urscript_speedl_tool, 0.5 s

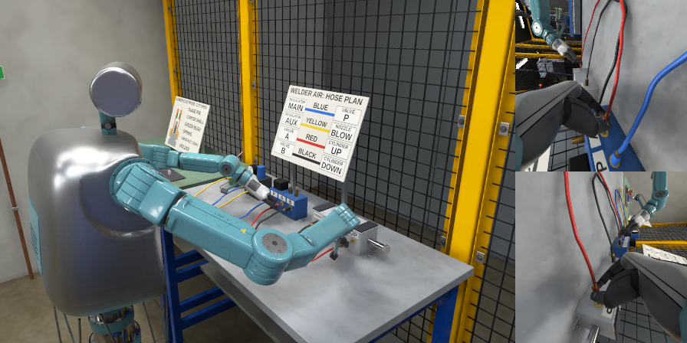R 248 633 1101, 55 75 38, -57 0 82, 1, tips 15 36 124, 16 60 125, 7 45 62. L 45 633 1391, 55 74 38, -57 0 82, 2, tips 15 -35 124, 16 -59 126, 7 -45 63. Base. Camera 1534, -1 34 94, 100 2 0

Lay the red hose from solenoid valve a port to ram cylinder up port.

speedl(in_tool([-0.003, -0.001, 0.009, 0.00, 0.00, 0.00]), a=5) # right
rq_move(255) # right
set_thumb([-0.003, -0.014, 0.004]) # right
set_index([-0.002, 0.014, 0.003]) # right
set_middle([0.000, 0.000, 0.000]) # right
speedl(in_tool([-0.003, 0.005, 0.010, 0.00, 0.00, 0.00]), a=5) # left
rq_move(255) # left
set_thumb([-0.003, 0.019, 0.005]) # left
set_index([-0.002, -0.016, 0.003]) # left
set_middle([0.000, 0.000, 0.000]) # left
set_base([0.000, 0.000, 0.000])
